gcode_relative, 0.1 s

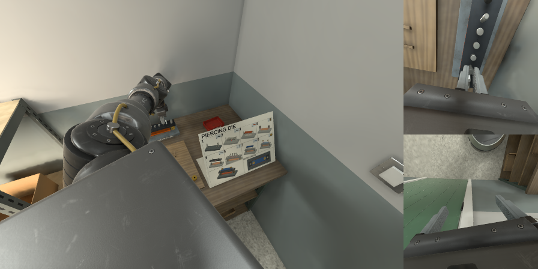R 512 -342 438, 0 0 -100, 0 100 0, 110. L 364 792 116, 0 2 -100, 26 96 2, 11. Base. Head 52 48. Camera 100 62 802, 42 53 -74, 78 -62 0

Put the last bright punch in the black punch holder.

T2 G91 G1 X-0.1 Y0.0 Z-4.8 A0.0 B0.0 C0.0 S0.2
